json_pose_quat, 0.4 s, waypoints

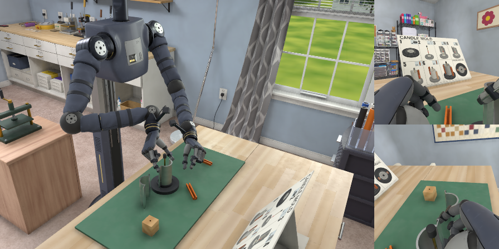R 511 -346 118, 68 -4 -73, -7 -100 -1, 53, tips 15 1 125, 16 93 126, 6 45 62, -10 43 56, -22 42 51. L 570 -257 73, 13 -78 -62, -85 24 -48, 14, tips 15 -26 124, 15 -67 126, 6 -44 74, -10 -40 66, -21 -39 60. Base. Camera 1048 -1184 814, -41 78 -47, 88 48 3
{"right": {"position": [0.511, -0.346, 0.118], "rotation": [0.010, 0.929, -0.036, 0.368], "gripper": 0.053, "thumb": [0.015, 0.001, 0.125], "index": [0.016, 0.093, 0.126], "middle": [0.006, 0.045, 0.062], "ring": [-0.010, 0.043, 0.056], "little": [-0.022, 0.042, 0.051]}, "left": {"position": [0.570, -0.257, 0.073], "rotation": [0.160, 0.465, -0.770, 0.408], "gripper": 0.014, "thumb": [0.015, -0.026, 0.124], "index": [0.015, -0.067, 0.126], "middle": [0.006, -0.044, 0.074], "ring": [-0.010, -0.040, 0.066], "little": [-0.021, -0.039, 0.060]}, "base": [0.000, 0.000, 0.000]}

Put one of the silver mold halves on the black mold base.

{"right": {"position": [0.509, -0.346, 0.115], "rotation": [0.011, 0.924, -0.035, 0.381], "gripper": 0.038, "thumb": [0.018, 0.035, 0.123], "index": [0.018, 0.057, 0.123], "ring": [-0.011, 0.043, 0.056], "little": [-0.021, 0.042, 0.051]}, "left": {"position": [0.571, -0.257, 0.073], "thumb": [0.015, -0.026, 0.125], "middle": [0.006, -0.044, 0.075], "little": [-0.021, -0.039, 0.059]}}
